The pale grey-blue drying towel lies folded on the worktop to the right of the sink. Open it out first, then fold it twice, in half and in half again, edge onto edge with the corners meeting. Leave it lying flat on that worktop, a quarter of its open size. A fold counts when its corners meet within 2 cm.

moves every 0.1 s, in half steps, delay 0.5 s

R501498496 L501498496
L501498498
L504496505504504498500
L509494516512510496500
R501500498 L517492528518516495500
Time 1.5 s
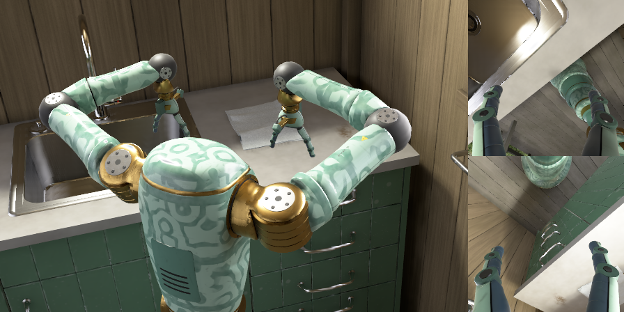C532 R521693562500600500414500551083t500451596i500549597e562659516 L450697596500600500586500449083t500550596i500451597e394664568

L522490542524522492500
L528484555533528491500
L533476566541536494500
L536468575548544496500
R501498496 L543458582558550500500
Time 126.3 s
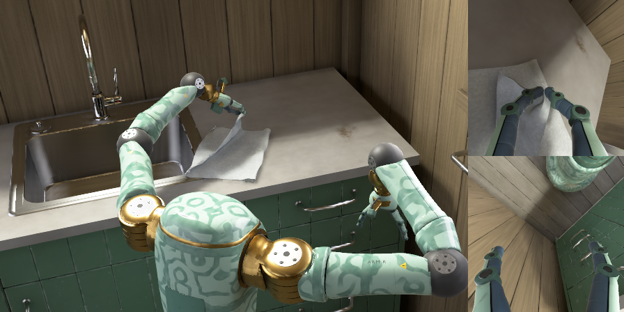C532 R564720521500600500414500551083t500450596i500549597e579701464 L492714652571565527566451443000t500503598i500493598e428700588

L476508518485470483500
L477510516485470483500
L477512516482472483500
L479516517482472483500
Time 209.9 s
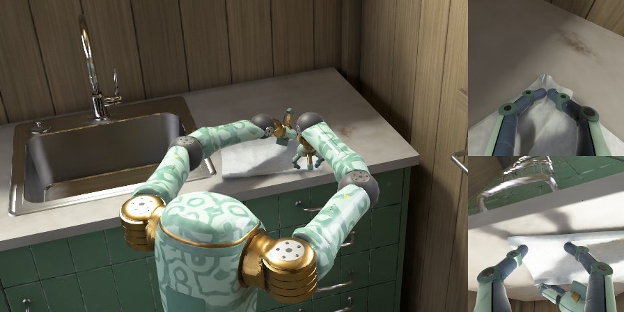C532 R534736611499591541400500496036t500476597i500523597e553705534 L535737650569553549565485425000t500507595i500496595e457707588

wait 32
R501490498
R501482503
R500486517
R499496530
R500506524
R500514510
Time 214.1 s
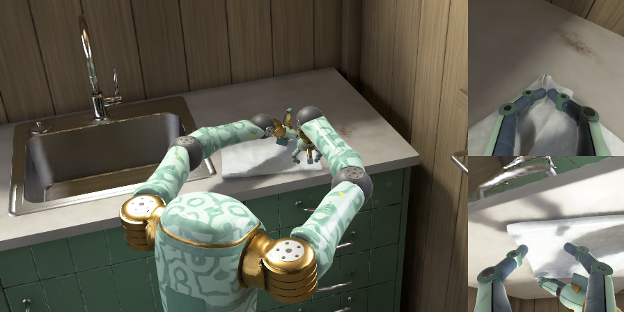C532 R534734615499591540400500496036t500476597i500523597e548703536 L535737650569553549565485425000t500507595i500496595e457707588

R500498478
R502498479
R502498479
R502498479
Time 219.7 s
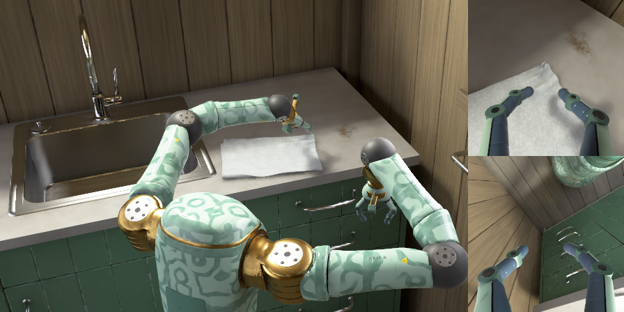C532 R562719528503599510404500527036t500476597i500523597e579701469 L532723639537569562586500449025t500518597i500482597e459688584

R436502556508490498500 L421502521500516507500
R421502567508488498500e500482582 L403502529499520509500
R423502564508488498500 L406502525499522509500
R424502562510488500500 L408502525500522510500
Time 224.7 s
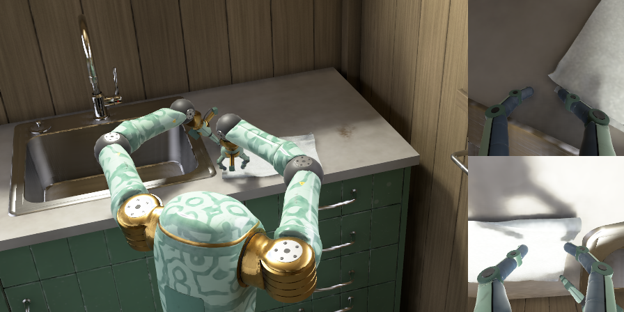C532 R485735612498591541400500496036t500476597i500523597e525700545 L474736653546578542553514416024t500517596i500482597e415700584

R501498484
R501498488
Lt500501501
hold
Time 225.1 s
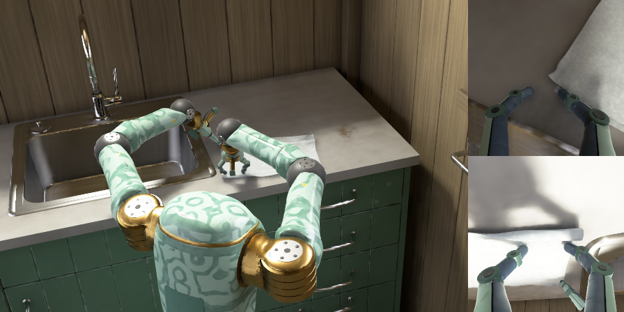C532 R486737610498591541400500496036t500476597i500523597e527702545 L474737653546578542553514416024t500517596i500482597e415700584

hold
hold
R502498494
R501496491 Lt500502500
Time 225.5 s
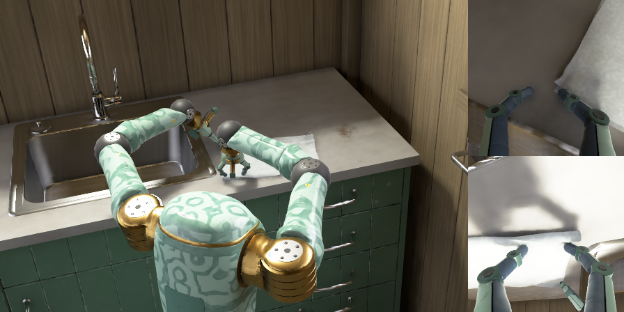C532 R485737608498591541400500496036t500476597i500523597e529702544 L474736653546578542553514416024t500517596i500482597e415700584

R500486493
R502474494
R506460487
R517450475498500499500e518468491 L499500497e506504502
R538458448496502499500 L499484497e509490501
R554470423493504500500 L502466497t500501501
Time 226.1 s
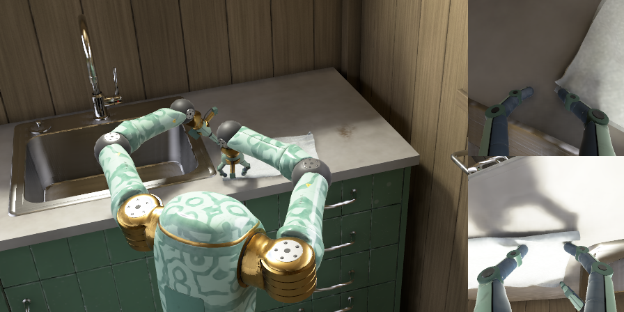C532 R485736608498591541400500496036t500476597i500523597e530701544 L474736653546578542553514416024t500517596i500482597e415700584

R563476410493504500500 L513458492500496500500
R564478406491504499500 L522462489499490497500t500499500
R564480406490504500500 L538470487497484493500
R564480408490504500500e570490443 L552474484496478492500
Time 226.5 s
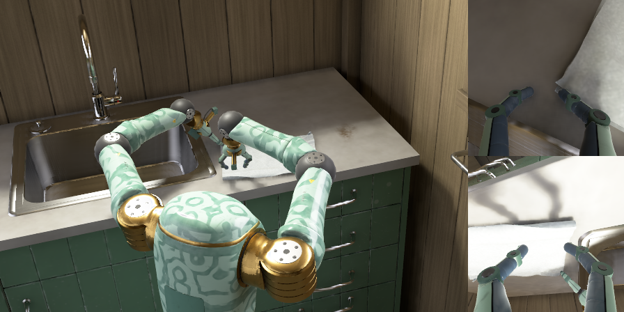C532 R489727602499592539400500497036t500476597i500523597e535696542 L473736653546579541552514416025t500519596i500482597e416699584

R568482411491504499500e567490437 L560476483496476492500
R571486413493506500500e562498433 L561476481496476492500
R577490419492510502500e562508426 L561478481496476492500
R582494425489512502500e557508420 L561478481497474491500
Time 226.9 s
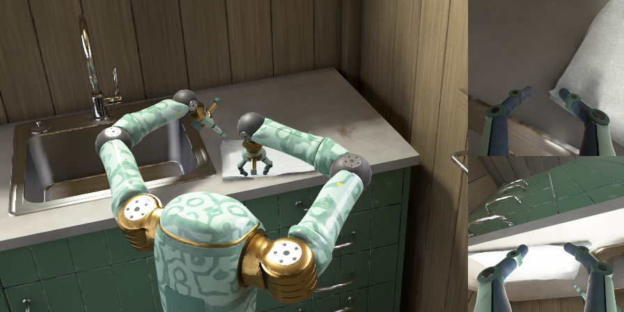C532 R503723583500594534400500500036t500476597i500523597e553694532 L478728652545578544558512420025t500518597i500482597e418695584

R585496427489512502500 L560482480497474491500
R587496426490512500500 L557484476497476493500
R584498426490512500500 L556490470498476496500
R584498426489514502500 L555496465500476500500
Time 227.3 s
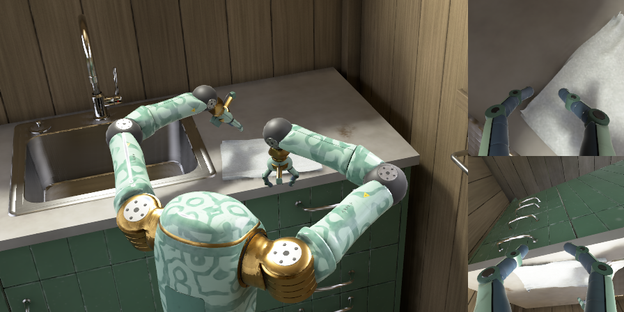C532 R516720567501596529400500504036t500476597i500523597e564693521 L489724649541577548571506429025t500518597i500482597e423692585

R585496427489514502500 L555500462500476500500
R585496427490514500500 L554502459500476500500
R585496427490512500500 L553502461500476500500
R578496432490512500500 L553500461500476500500
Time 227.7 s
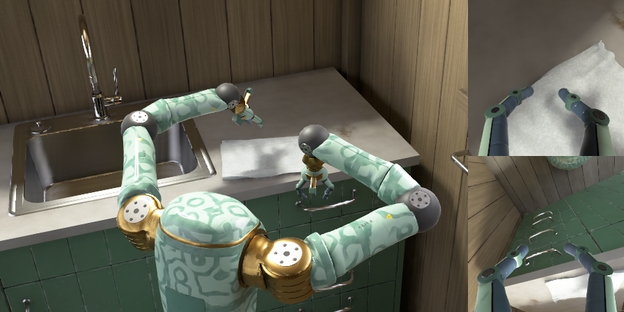C532 R534719551502598521401499513036t500476597i500523597e575695502 L502721645536576553583500444025t500518597i500482597e433688586

R546498457 L551502460500476500500
R515498486 L549504460501476498500
L539510461501478498500e557496483
L532516459500482500500e551496482
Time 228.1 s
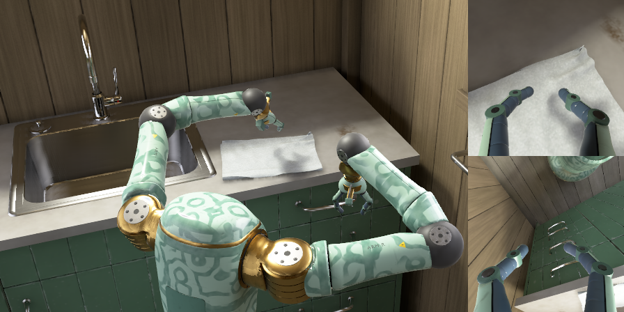C532 R555719533503599513403500524036t500476597i500523597e580700475 L516721636525577559592500461025t500518597i500482597e447683585

L528518456500482500500e547502484
L528520456500482500500
L528520456500482500500
L526520455500482500500
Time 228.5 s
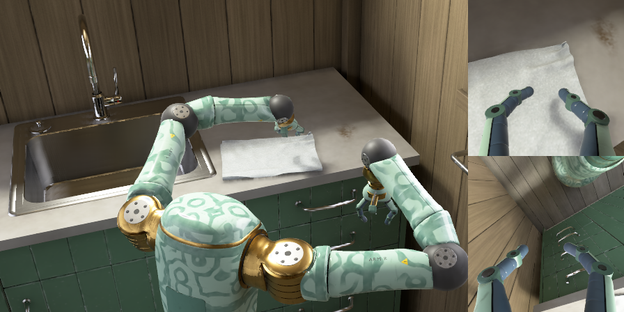C532 R562719528503599510404500527036t500476597i500523597e580701469 L525722629516576563597500476025t500518597i500482597e457682582

L526522455500484500500
L524520458500484500500
L512512475
hold
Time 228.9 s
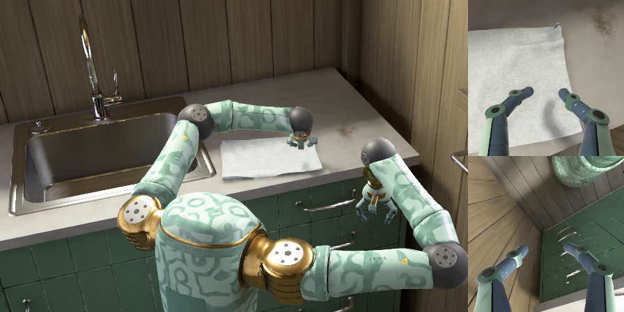C532 R562719528503599510404500527036t500476597i500523597e580701469 L532726620507576564599500490025t500518597i500482597e467682579

L497498498
hold
hold
hold
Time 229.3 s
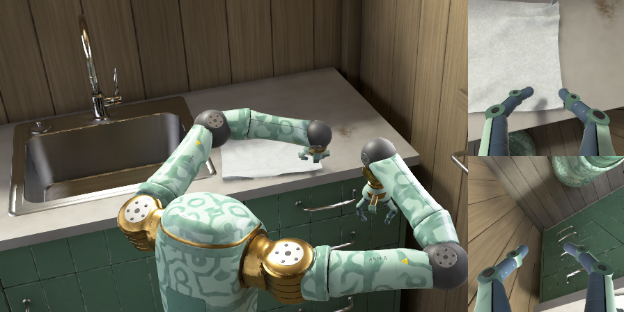C532 R562719528503599510404500527036t500476597i500523597e580701469 L538731611499576565600500502025t500518597i500482597e477684574

L494500501
R494500501 L493500503
hold
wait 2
L499514497
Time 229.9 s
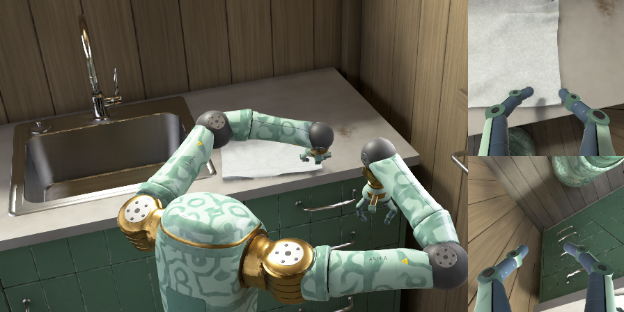C532 R562719528503599510404500527036t500476597i500523597e580701469 L538731611499576565600500502025t500518597i500482597e477684574

L501528496
L499528497
L498522499
L497512498
hold
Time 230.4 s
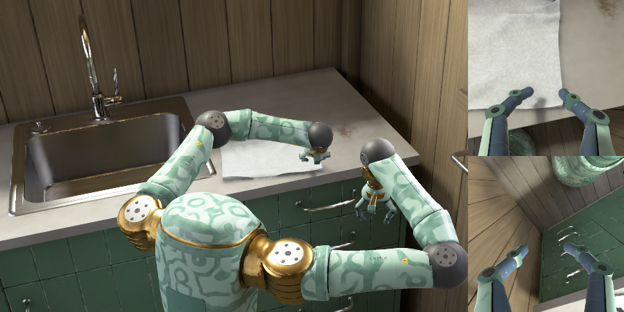C532 R561719528503599510404500527036t500476597i500523597e580701469 L538731611499576565600500502025t500518597i500482597e476684574

hold
L497502501498498499500t500495500i500505500
hold
Lt500495500
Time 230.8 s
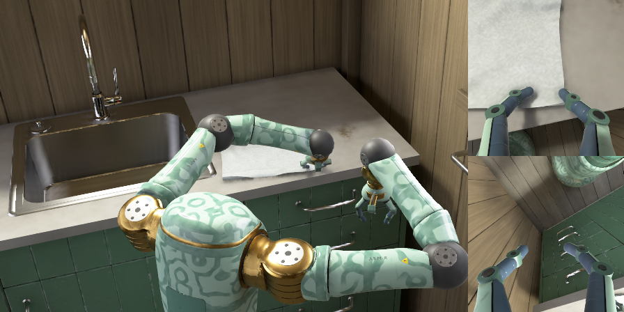C532 R561719528503599510404500527036t500476597i500523597e580701469 L538737611499576565600500501025t500518596i500482597e478687575

Lt500495500i500505500
Lt500495500i500505500
Lt500495500i500505500
Lt500495500i500505500
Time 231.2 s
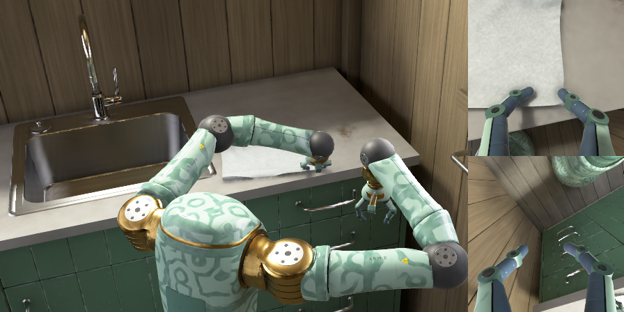C532 R561719528503599510404500527036t500476597i500523597e580701469 L538737611499576565600500502022t500516596i500483597e478688575

Lt500494500i500505500
Lt500494500i500505500
Lt500494500i500505500
Lt500493499i500506500
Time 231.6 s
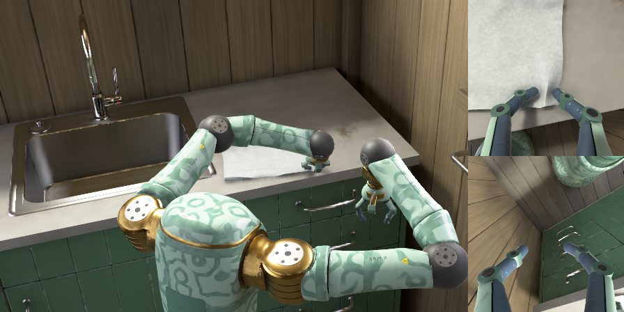C532 R561719528503599510404500527036t500476597i500523597e580701469 L538737611499576564600500502012t500511597i500488597e478688575

Lt500492499i500507499
Lt500492499i500508499
Lt500494497i500507497
Lt500489494i500515493
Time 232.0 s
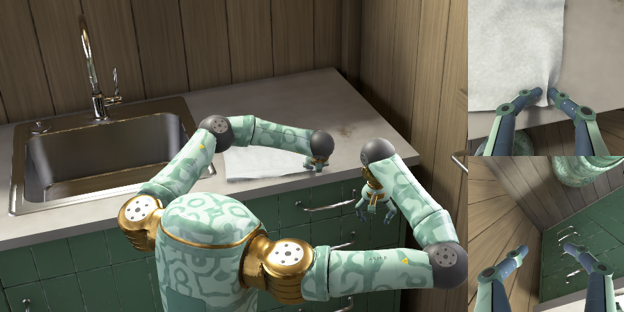C532 R561719528503599510404500527036t500476597i500523597e580701469 L538737611499576565600499502005t500507597i500492597e478688575

Lt500484491i500521488
L494502498t500483491i500522488
L491490499
L488476499
L487464498t500486493i500519490
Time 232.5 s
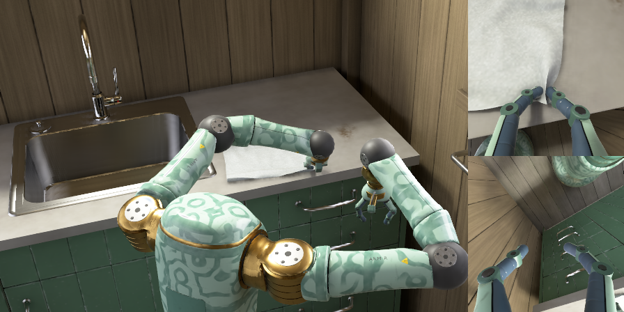C532 R561719528503599510404500527036t500476597i500523597e580701470 L538737611499576565600499502002t500505598i500493598e478688575

L488464497t500489495i500515494
L491478499t500490496i500513495
hold
hold
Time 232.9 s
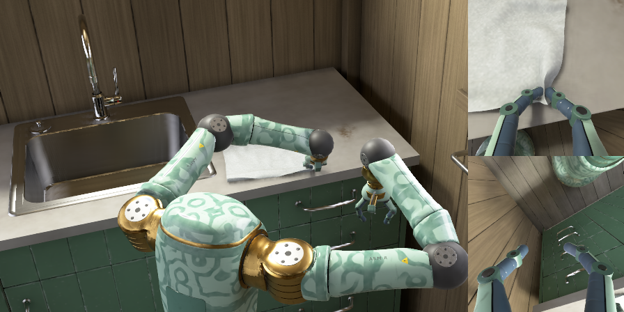C532 R561719528503599510404500527036t500476597i500523597e580701469 L537735611499577564600500502000t500504598i500493598e477686575

hold
hold
L475482498497498486500
L455468496496494471500
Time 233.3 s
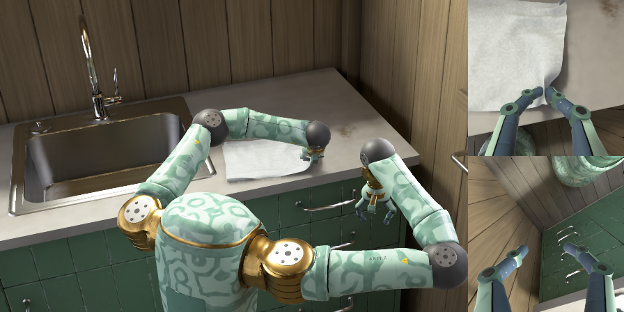C532 R561719528503599510404500527036t500476597i500523597e580701469 L536730611499577564600500502001t500504598i500493598e475684575

R496496499 L443464495493492464500
L444464493493492464500
L446464495493492464500
L447462496493492464500
L446460495493492464500e417490504
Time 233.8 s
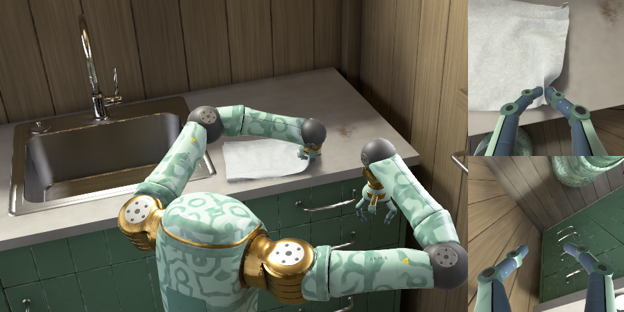C532 R562719528503599510404500527036t500476597i500523597e580701469 L533728610503577563600493504001t500504598i500493598e472682576

L446462495493492464500
L446468495493492464500
L447476496493492464500
L447490496493490464500
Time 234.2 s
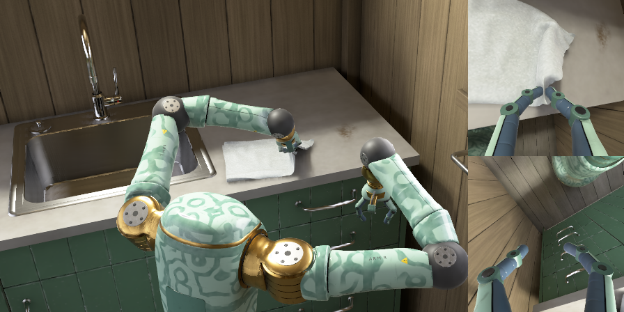C532 R561719528503599510404500527036t500476597i500523597e580701469 L521719609523577560593464511000t500504598i500493598e448676581

L446502495493490464500
L446512495495492465500
L447518496495492465500
L448524494493492464500
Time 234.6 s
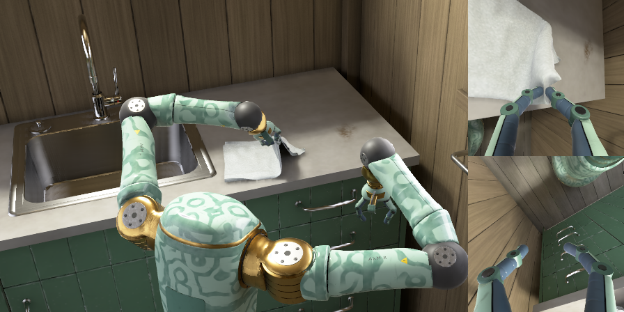C532 R561719528503599510404500527036t500476597i500523597e580701469 L511713609537572558581444518000t500504598i500493598e434676581

L450530495495492465500
L457544495494494469500
L467550495495496475500
L482532495497498486500
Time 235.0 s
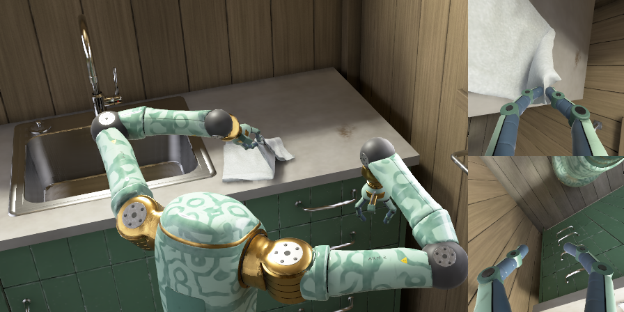C532 R561719528503599510404500527036t500476597i500523597e580701469 L500714608552563558562426526000t500504598i500493598e417684580

L492510497
hold
hold
hold
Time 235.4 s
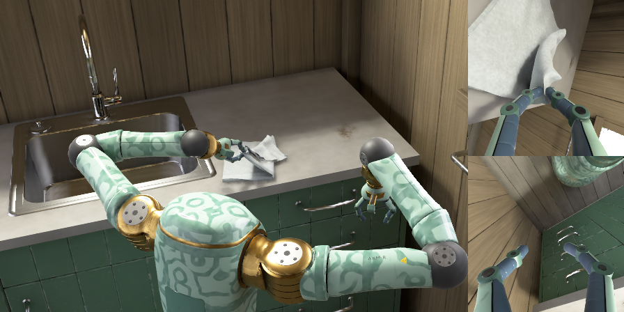C532 R561719528503599510404500527036t500476597i500523597e580701469 L491722607563552558540415533000t500504598i500493598e402696576

hold
L501498498
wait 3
L489508495
L476518493
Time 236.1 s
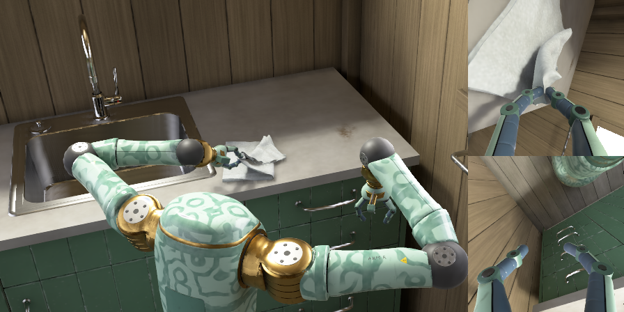C532 R561719528503599510404500527036t500476597i500523597e580701469 L489725607564550558537413533000t500504598i500493598e399700575

L471522493
L471520493
L471520493
L472520491
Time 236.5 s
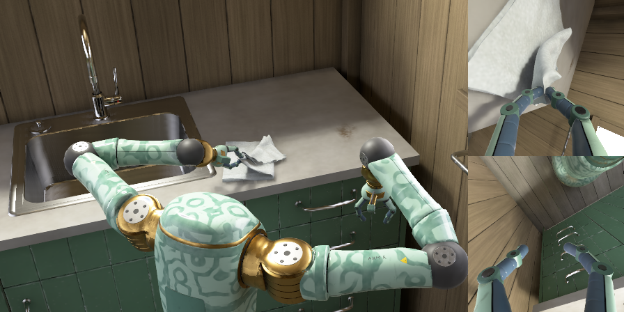C532 R561719528503599510404500527036t500476597i500523597e580701469 L489725607564550558537413533000t500504598i500493598e399700575

L483512493
hold
hold
hold
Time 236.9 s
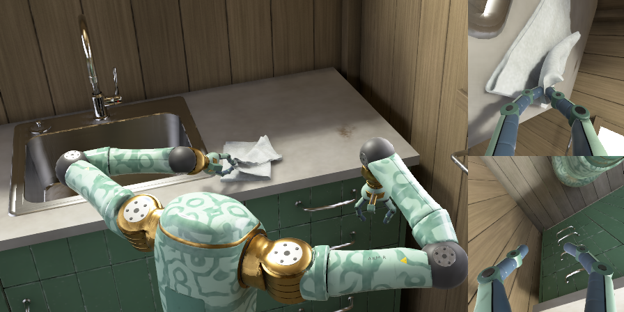C532 R561719528503599510404500527036t500476597i500523597e580701469 L484730606564550558537413533000t500504598i500493598e394703571

L498498499
Lt500492496i500512495
Lt500499498i500505497
Lt500507498i500497498
Lt500509498i500494498
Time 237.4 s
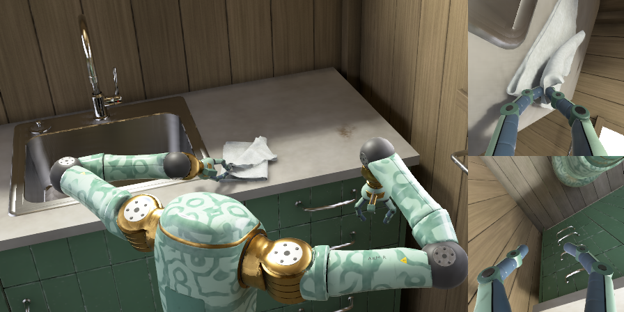C532 R561719528503599510404500527036t500476597i500523597e580701469 L481732605564550558537413533000t500504598i500493598e391706568

Lt500509499i500492499
Lt500505500i500494500
Li500497500
hold
L492496497
L478494497
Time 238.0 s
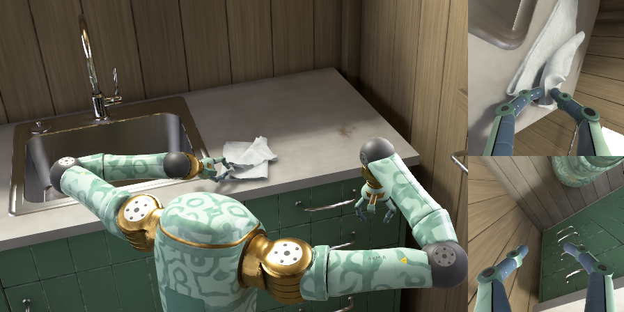C532 R561719528503599510404500527036t500476597i500523597e580701469 L481732605564550558537413533012t500512596i500489596e391706568

L471480497t500499500
L475460498
L488452499503502502500
L500456500507508507500
L508466503511516512500
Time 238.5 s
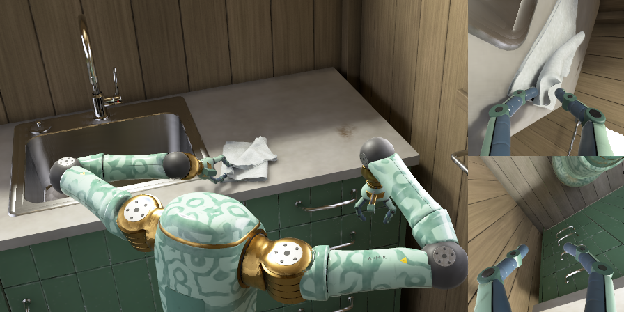C532 R561719528503599510404500527036t500476597i500523597e580701469 L480732605564550558537413533017t500514596i500487596e391706568

L513478506516524516500
L517486507518526520500
L517488507518526520500
L517488507518526520500
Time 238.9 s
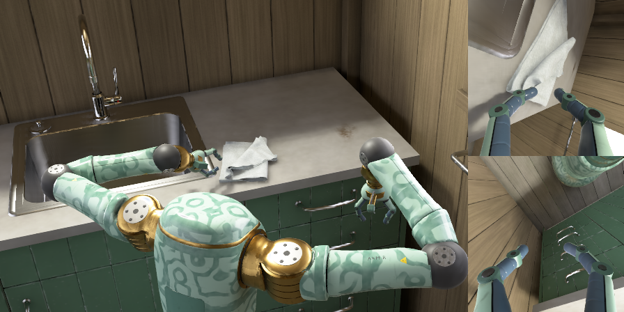C532 R561719528503599510404500527036t500476597i500523597e580701469 L476725605564550558538413532016t500513596i500486596e387707563

L518488505518526520500e519478515
L518486505518526520500
L517486507520526521500
L517488507520528521500
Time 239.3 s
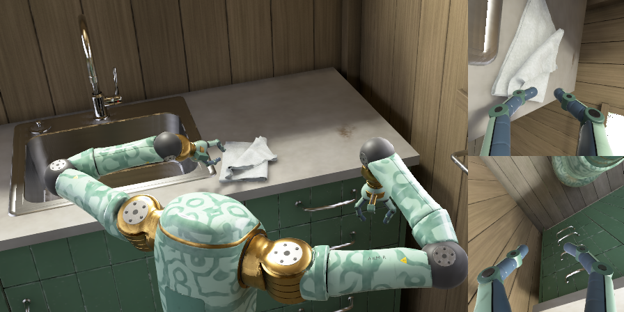C532 R561719528503599510404500527036t500476597i500523597e580701469 L479720607567552552553417514016t500513596i500486596e390704567

L517488507518528520500
L520490509518526520500
L525496512518526520500
L528500516518526520500
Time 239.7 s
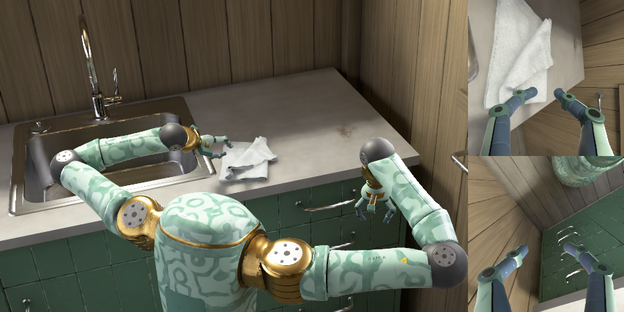C532 R561719528503599510404500527036t500476597i500523597e580701469 L482718608569555547564424494016t500513596i500486596e392701569

L526502518519526518500
L526500518519526518500
L529500517518526520500
L529502517518526520500
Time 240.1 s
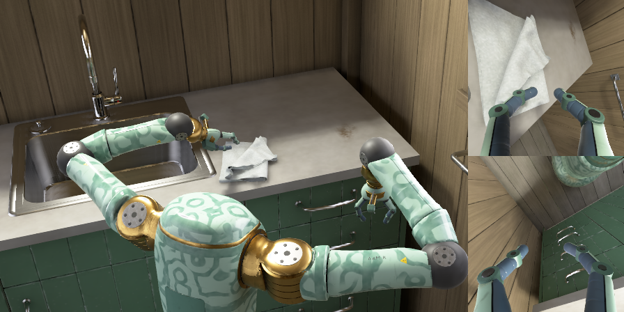C532 R561719528503599510404500527036t500476597i500523597e580701469 L487715610569560540572438468016t500513596i500486596e399696574

L529502517520526521500e541482518
L528500516520528521500e542482516
L528500516518528520500e545484516
L528502519518526520500
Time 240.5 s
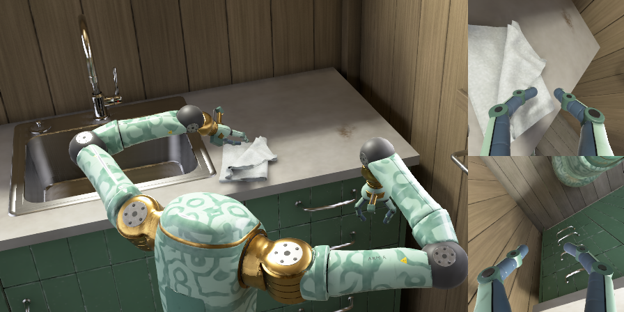C532 R561719528503599510404500527036t500476597i500523597e580701469 L493716614568563536571452448016t500513596i500486596e404693577

L528502519518526520500
L529502517518526520500
L529500517518526520500
L521500512514520515500
